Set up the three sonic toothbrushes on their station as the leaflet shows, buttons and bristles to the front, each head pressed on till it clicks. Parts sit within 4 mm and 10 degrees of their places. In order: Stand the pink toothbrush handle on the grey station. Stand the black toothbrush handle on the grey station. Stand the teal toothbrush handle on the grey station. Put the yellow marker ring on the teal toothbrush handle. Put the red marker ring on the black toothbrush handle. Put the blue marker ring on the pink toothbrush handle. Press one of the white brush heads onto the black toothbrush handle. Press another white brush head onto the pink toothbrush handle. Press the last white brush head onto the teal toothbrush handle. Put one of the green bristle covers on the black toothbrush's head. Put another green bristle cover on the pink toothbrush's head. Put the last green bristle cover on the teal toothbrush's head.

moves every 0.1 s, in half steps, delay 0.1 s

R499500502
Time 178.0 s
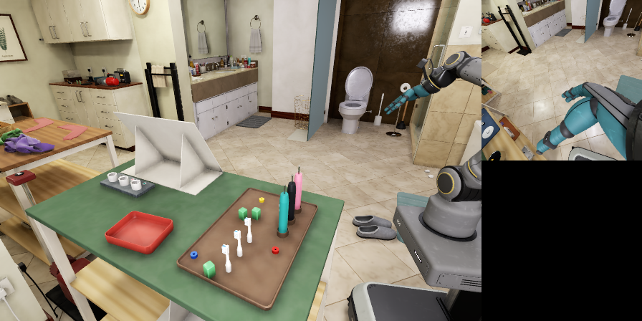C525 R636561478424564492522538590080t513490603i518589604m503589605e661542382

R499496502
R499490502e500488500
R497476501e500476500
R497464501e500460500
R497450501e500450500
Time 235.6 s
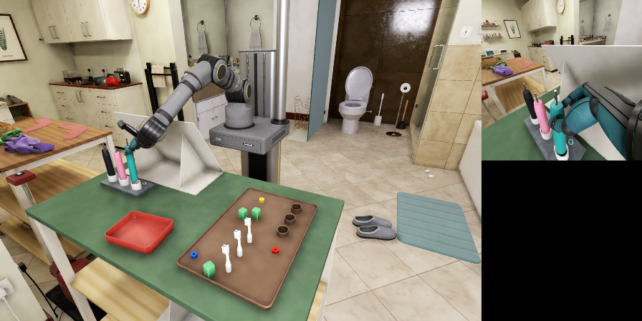C525 R397585453424565504506500600010t514523604i513555605m506538553e472521482

R501510503
R500512500
R500514500t501515496
R498518499
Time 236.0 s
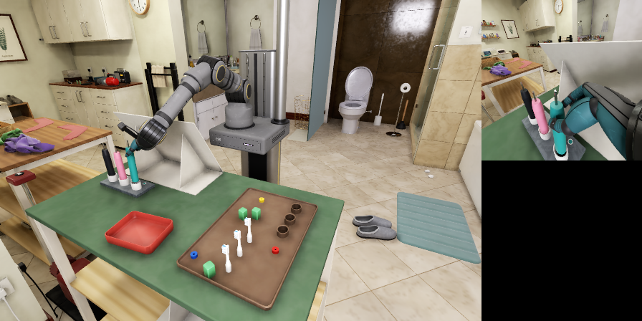C525 R397587454425565505507500600010t514523604i513555605m506538553e471522482

R496522498
R496524495
R496524495
R496522495
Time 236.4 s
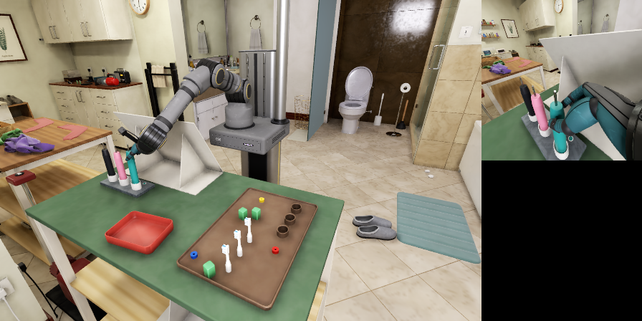C525 R396591453425565505507500600011t514523604i513554605m506538553e471524481

R496520498
R496514498
R497510501
hold
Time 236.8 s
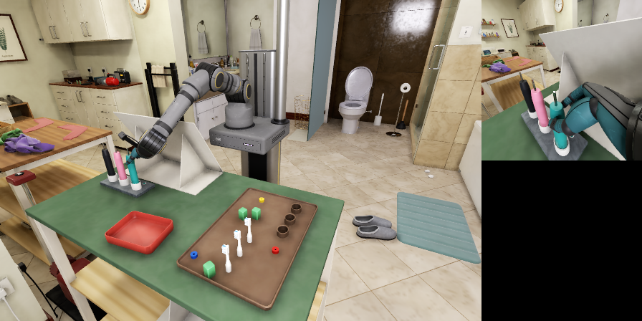C525 R396594453425565505507500600011t513523604i513554605m506538553e470527480

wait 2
R500500500t501508498i501492498
Rt499500500i500500501
Rt500499500i500501500
Rt500498500i500501500
Rt500498500i500502499
Rt500498500i500503500
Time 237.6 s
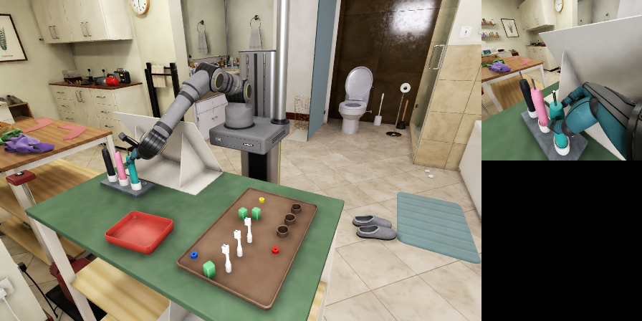C525 R396594453425565505507500600014t513520604i513556605m506538553e470528480

Rt500492500i500509500m500499504
Ri500509500m500498506
Rm500499507
Rm500500505
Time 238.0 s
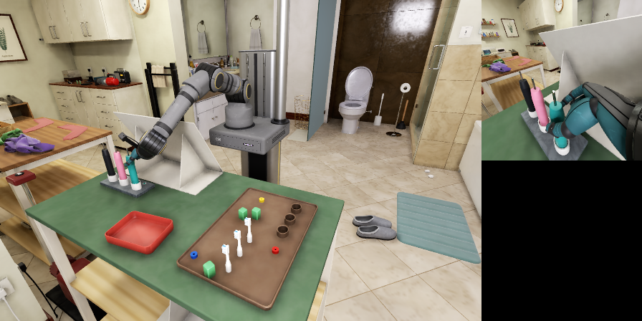C525 R396594453425565505507500600024t513514604i513565605m506536557e470528480

Rm500500504
hold
R503498499
R511492497t499500500
R532480488500498500500
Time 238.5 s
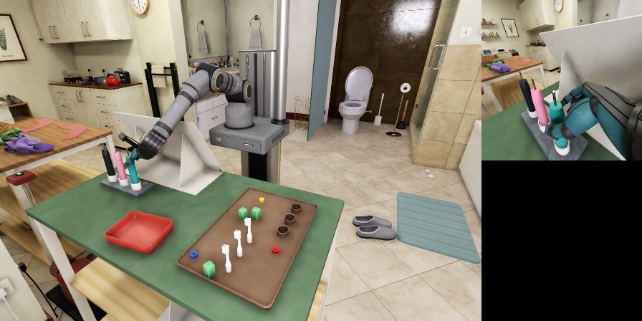C525 R396594453425565505507500600026t513512604i513566605m506536562e470528480

R558464472500494500500
R585452457500486500500
R602444446500474500500
R611444442500464500500e575440513
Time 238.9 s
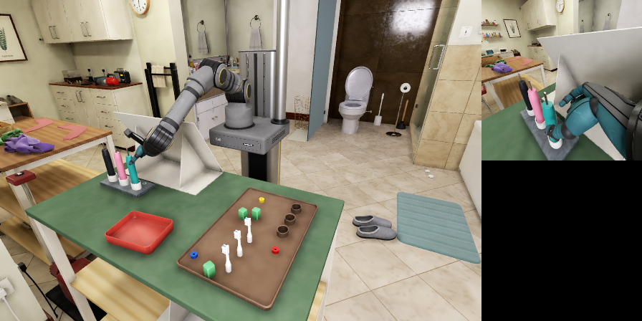C525 R403590449424565503504500600026t513512604i513566605m506536562e474523480

R611446442500456500500
R609452445500452500500
R604456450500450500500
R605462452499450502500
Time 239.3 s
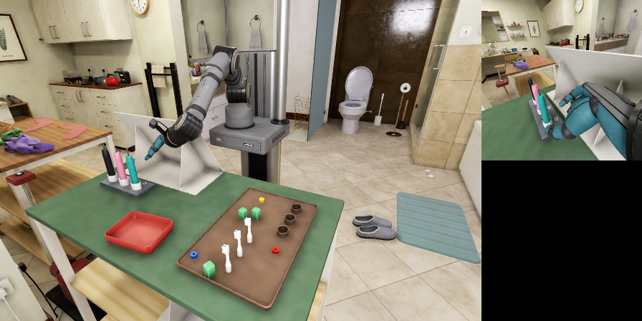C525 R422581439426565486481500598026t512512604i513566605m506536562e486513483

R609468454499450502500
R611474458499450502500
R614480461500448500500
R614488470499448502500
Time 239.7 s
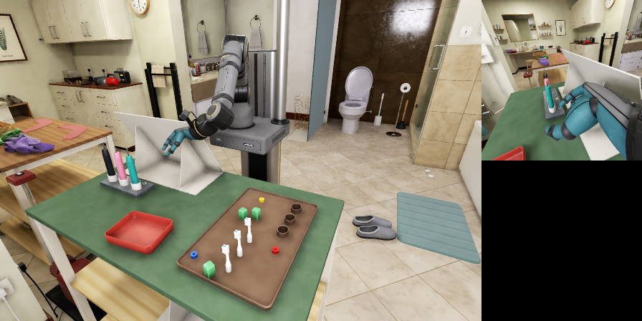C525 R440575430432564465454501589026t512512604i513566605m506536562e494505489

R616500479499448502500
R615512489499448502500
R614524500499448502500
R608536510497448501500
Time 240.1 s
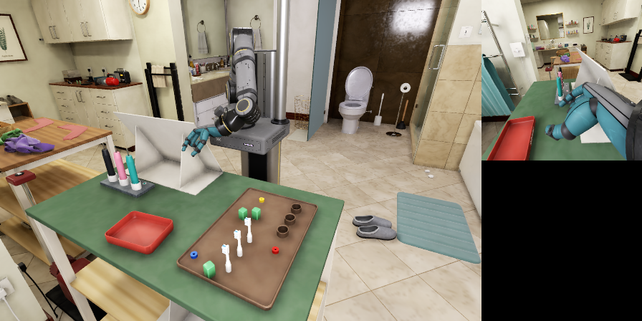C525 R459574425445564446430500572026t512512604i513566605m506536562e500500495

R602548521497450501500
R597558527497450501500
R591564533497450501500
R587568538497448501500
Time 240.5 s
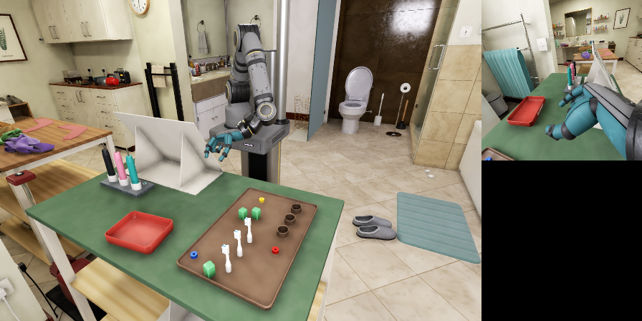C525 R478581427462562431412500548026t512512604i513566605m506536562e505498500

R583572540497448501500e539510503
R582580542497450501500
R583590545496452500500
R586596542496458498500
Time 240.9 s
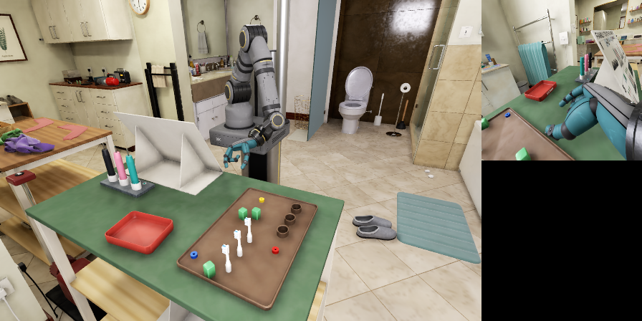C525 R493593433483560422402500521026t512512604i513566605m506536562e511499500

R586602539498468499500
R577596530498478499500
R561584517
R540562506
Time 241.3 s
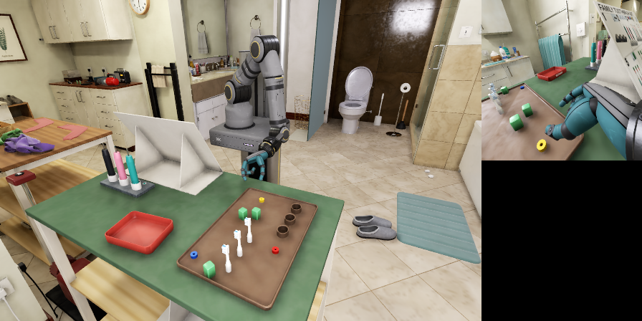C525 R507609439499559419400500501026t512512604i513566605m506536562e521509495

R521540500
R508522498
hold
hold
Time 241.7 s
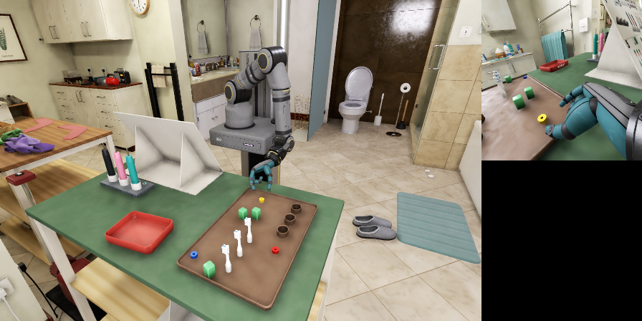C525 R513618440501558419400500499026t512512604i513566605m506536562e526516491

hold
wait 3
R496498498
hold
hold
